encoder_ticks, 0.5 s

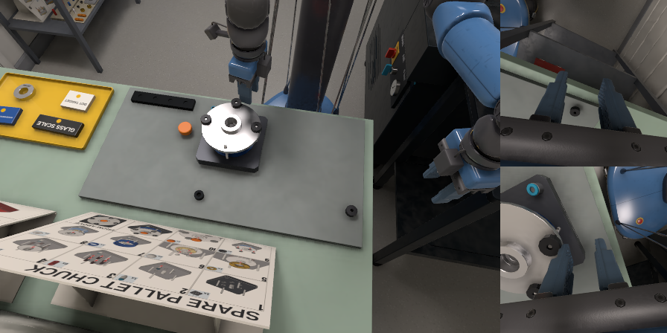R joints -19 -3 111 0 -108 -65, 390 -111 100, -1 -1 -100, -99 11 1, 30. L joints 11 18 90 0 -107 -81, 532 302 130, 0 0 -100, 94 34 0, 41. Torso joints 811. Base. Camera 853 40 659, -44 -14 -89, -29 96 -1
1834,2014,3308,2045,814,1307,30,2172,2253,3067,2048,825,1130,41,811,0,0,2048

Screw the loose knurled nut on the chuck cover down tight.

1871,2045,3277,2047,825,1268,32,2170,2249,3077,2047,821,1132,41,811,1,0,2048
